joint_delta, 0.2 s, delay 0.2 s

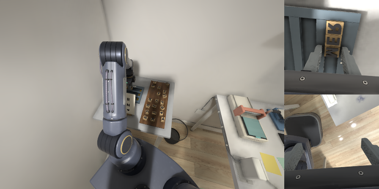R joints 33 -6 16 69 -19 110 -25, 296 -419 1235, 0 0 -100, 0 -100 0, 110. L joints 13 36 -29 87 0 48 77, 448 468 837, 0 0 -100, 93 38 0, 36. Torso joints 476. Base. Head 36 52. Camera 33 45 1483, 50 36 -79, 59 -81 0

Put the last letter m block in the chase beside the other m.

L474471499508481526490500 B500500500 E499500
